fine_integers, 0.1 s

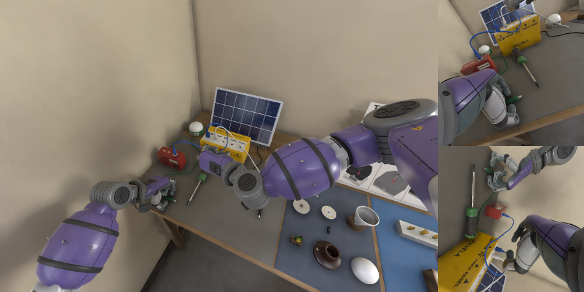R 508 -119 149, 87 -35 -33, 38 93 0, 11, tips 18 29 106, 17 66 108, 6 43 74, -10 40 66. L 462 66 -1, -12 -17 -98, -82 57 0, 12, tips 17 -28 106, 18 -66 108, 6 -43 74, -10 -40 66. Base. Camera 135 -23 574, 66 -19 -72, -28 -96 0
50799,-11925,14901,3651,18845,-2615,1105,1758,2851,10629,1738,6586,10757,642,4325,7409,-1013,4005,6587,46236,6562,-116,13616,-26181,1434,1162,1700,-2809,10637,1777,-6611,10809,643,-4330,7422,-987,-4026,6574,0,0,0

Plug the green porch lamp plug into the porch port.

50803,-11931,14884,3652,18844,-2614,1160,1768,2842,10630,1715,6595,10759,558,4338,7415,-1035,4012,6568,46214,6536,-712,13622,-26193,1441,1199,1646,-2749,10639,1782,-6627,10820,644,-4332,7433,-984,-4025,6520,-4,8,0
